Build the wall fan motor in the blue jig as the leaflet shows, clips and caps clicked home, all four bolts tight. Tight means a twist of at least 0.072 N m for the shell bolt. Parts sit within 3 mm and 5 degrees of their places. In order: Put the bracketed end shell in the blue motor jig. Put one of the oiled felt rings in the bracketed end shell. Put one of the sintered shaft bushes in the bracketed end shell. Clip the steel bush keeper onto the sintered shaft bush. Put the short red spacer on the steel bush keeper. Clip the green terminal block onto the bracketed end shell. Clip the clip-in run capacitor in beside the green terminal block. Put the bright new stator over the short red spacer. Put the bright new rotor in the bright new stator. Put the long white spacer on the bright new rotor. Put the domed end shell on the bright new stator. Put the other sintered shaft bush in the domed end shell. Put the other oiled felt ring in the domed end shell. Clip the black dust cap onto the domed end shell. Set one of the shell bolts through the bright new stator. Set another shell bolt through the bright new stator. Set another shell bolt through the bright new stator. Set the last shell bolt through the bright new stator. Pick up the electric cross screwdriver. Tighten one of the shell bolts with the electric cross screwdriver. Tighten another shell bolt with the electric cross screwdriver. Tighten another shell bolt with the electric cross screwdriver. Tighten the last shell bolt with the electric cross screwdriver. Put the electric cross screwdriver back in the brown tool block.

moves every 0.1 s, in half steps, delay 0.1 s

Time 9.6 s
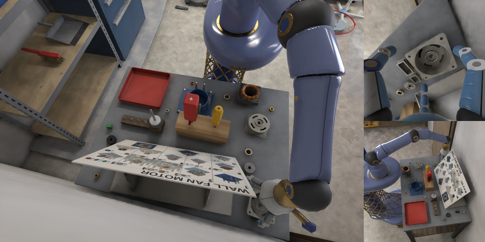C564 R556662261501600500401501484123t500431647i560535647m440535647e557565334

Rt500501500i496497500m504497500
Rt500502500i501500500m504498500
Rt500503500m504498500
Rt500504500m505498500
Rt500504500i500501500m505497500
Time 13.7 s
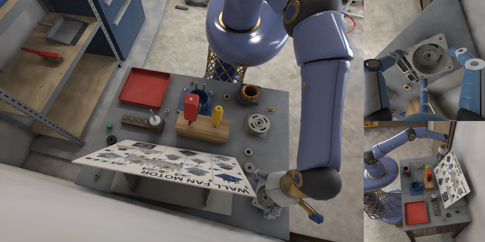C564 R561658267501600500401501484095t500444647i556530647m459523646e561562340

B468510502
B479507501
hold
Ri495494501m501496500
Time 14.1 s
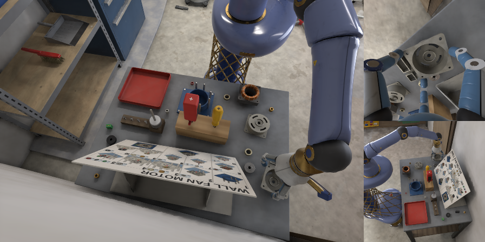C564 R568657278501600500401501483095t500444647i556530647m459523646e568562352

hold
hold
Rt500510500i490497500m508493499
Rt500508499i489498499m513496498
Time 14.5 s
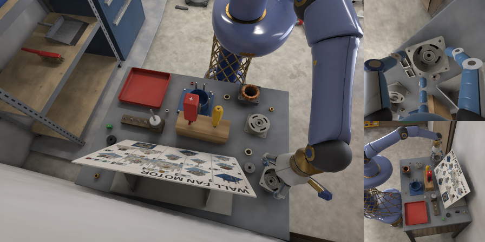C564 R568657278501600500401501483086t500450647i551525648m459520646e569562352

Rt500508499i490498498m513497498
Rt500502500i502503499m502502501
Rt500504501i500501500m502500502
Rt500504501i496498500m502499502
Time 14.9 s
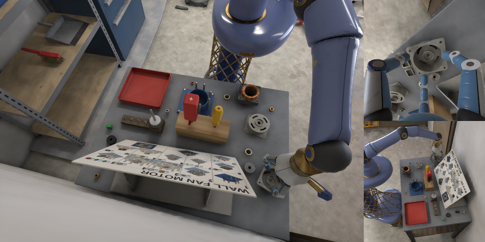C564 R568657278501600500401501483070t500457646i544525647m469518646e569562352

Rt500505500i496498499m504498500
Rt500505500i496497500m505497500
Rt500505500i496497500m505497500
Rt500505500i496497500m505498500
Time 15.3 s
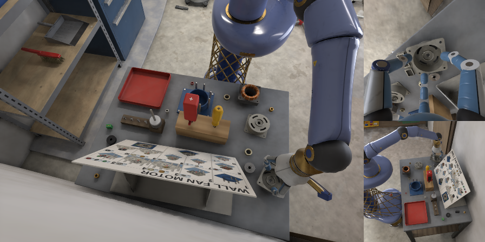C564 R568658278501600500401501483057t500465647i539522647m474515647e569562352

Rt500505500i495498500m505497500
Rt500505500i495498500m505497500
Rt500505500i495498500m505497500
Rt500505500i496497500m505497500
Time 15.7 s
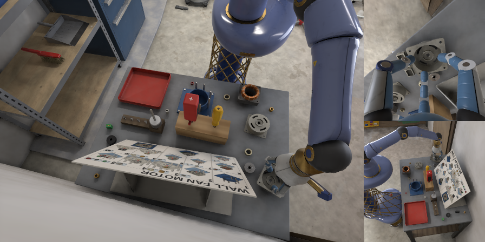C564 R568658278501600500401501483046t500470647i534520647m479512647e569562352

Rt500505500i496497500m505497500
Rt500505500i496497500m505497500
Rt500505500i495497500m505497500
R499498502t500505500i495497500m505497500
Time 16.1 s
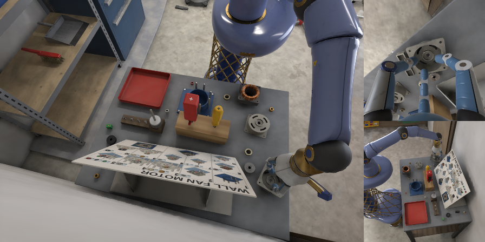C564 R568657278501600500401501483032t500477647i528516647m486508647e569562352

R496496514500496500500t500505500i495497500m505497500
R489492531500490500500t500505500i495497500m505497500
R482484556500482500500t500505500i495497500m505497500
R475478574500474500500t500505500i495497500m505497499
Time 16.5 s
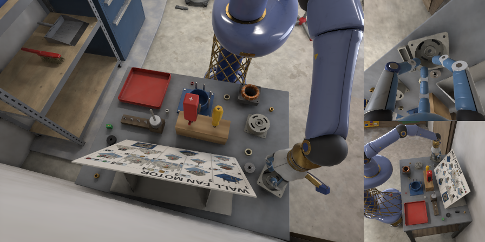C564 R566656284501600500403501476019t500484647i522513647m491505647e568553355

R474476583500466500500t500505500i495497500m505497499
R472476582502462501500t500505500i495497500
R474478576503462502500t500505500i495497500
R476478573502462501500t500505500i495497500
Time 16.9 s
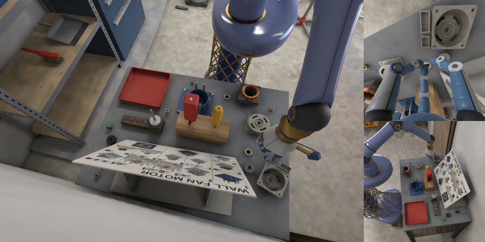C564 R561652299500600500411500455008t500489647i517510647m496503647e566539361

R475480567502460501500t500506500i495497500m501499500
R472480563502460501500i495497500
R469482558502462501500t500505499i495497499
R467482557502462501500i495497500
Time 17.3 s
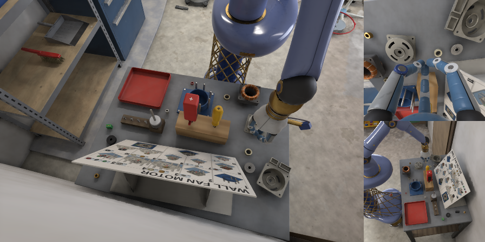C564 R556648313500600499427499432002t500493648i511506647m495505648e561527369

R464482555503462502500i495497500
R466482552504462501500i495497500
R461482548503462499500t500504498i497499498m503496498
R457482546502462501500t500506497i494497496m506495496
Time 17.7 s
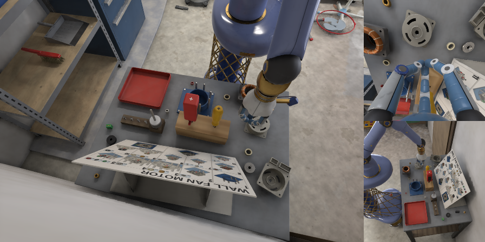C564 R547643326500600500452500412000t500493648i508504648m495505648e554518378

R456482545502462501500t500509495i491495494m509493494
R455482542502462501500t500511494i489494493m512491492
R451482542502462501500
R446482541502462501500t500510495
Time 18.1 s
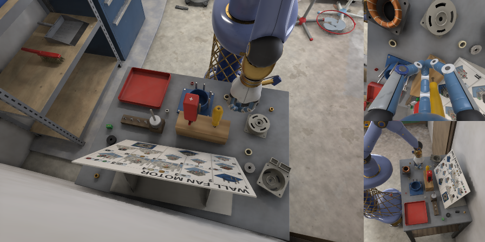C564 R539640334499600500475500403000t500494647i508504647m496505647e549514383

R441482538502462501500
R438480536502462501500
R434480535502462501500
R428482536502462501500
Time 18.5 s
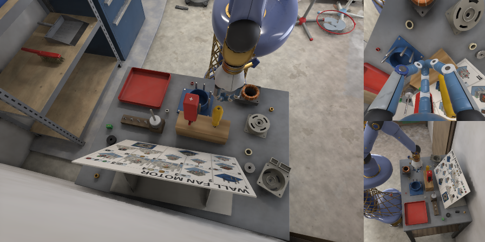C564 R525635343499600500506500400000t500494647i508504647m496505647e540509392

R419486540503462502500
R413492541502464501500
R418512541502472501500
R428530536502480501500
